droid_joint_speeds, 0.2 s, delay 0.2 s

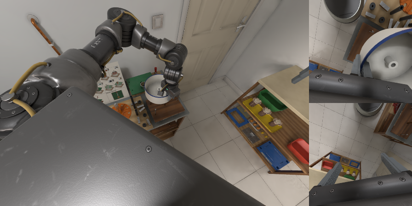R joints 131 25 -130 84 -74 38 142, 578 -291 536, 0 0 -100, 0 100 0, 110. L joints 88 23 -108 106 -72 -6 149, 474 162 240, -1 -1 -100, 39 92 -2, 4. Torso joints 914. Base. Head 32 59. Camera 109 36 814, 43 27 -86, 53 -85 0

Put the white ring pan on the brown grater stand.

[-0.01, -0.01, -0.01, -0.02, 0.00, 0.01, -0.01, 0.00, -0.15, -0.12, -0.05, -0.24, 0.08, -0.08, -0.12, 1.00, 0.000, 0.000, 0.000, 0.00, 0.00, 0.00]
